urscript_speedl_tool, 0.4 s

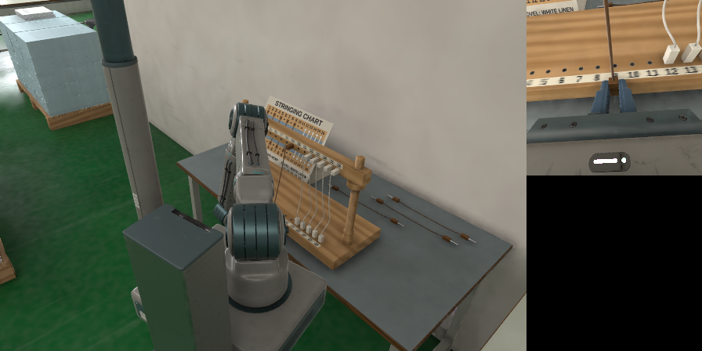R 25 919 1118, 66 50 56, 64 1 -77, 13. Base. Camera 977, 0 55 83, 100 0 0

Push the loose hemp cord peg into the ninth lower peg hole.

speedl(in_tool([0.019, 0.002, -0.011, -0.01, 0.08, 0.00]), a=5)
rq_move(255)
set_base([0.000, 0.000, 0.000])
